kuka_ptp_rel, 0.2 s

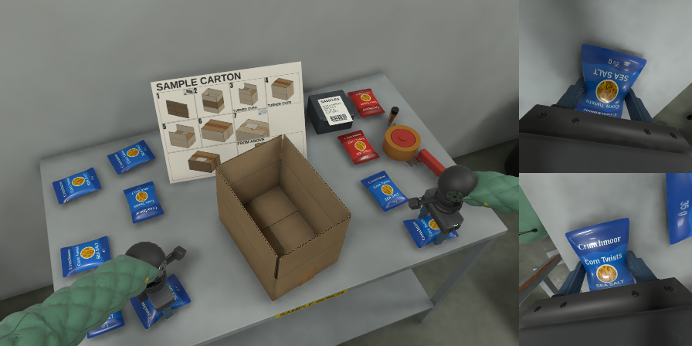R joints 29 50 -57 102 -129 80 -40, 645 -315 14, -1 0 -100, 100 -9 0, 73. L joints 79 51 -124 88 -98 48 -36, 730 425 12, 0 0 -100, -98 -21 0, 71. Torso joints 862. Base. Camera 240 385 1110, 55 -25 -80, -39 -92 2

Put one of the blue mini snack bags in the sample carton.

R: PTP_REL {A1 -0.09, A2 0.11, A3 0.00, A4 0.14, A5 -0.18, A6 -0.15, A7 0.08}
R: GRIP(71.2)
L: PTP_REL {A1 -0.01, A2 0.03, A3 0.02, A4 -0.05, A5 0.05, A6 0.01, A7 -0.10}
L: GRIP(67.9)
